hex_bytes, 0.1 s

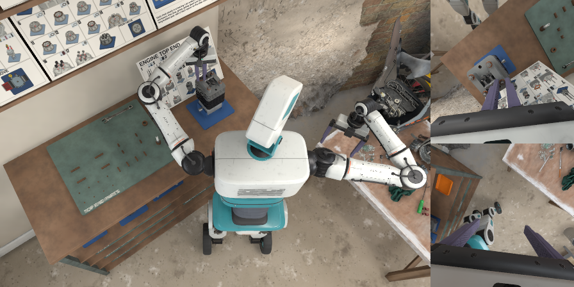R 569 1286 634, -10 98 -18, 87 0 -49, 128. L -43 1201 945, 0 100 1, -99 0 -15, 18. Base. Camera 1465, 2 89 45, 100 -2 0

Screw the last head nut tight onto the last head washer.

8008008008008008000008008008007FF7FF701DBA800800800
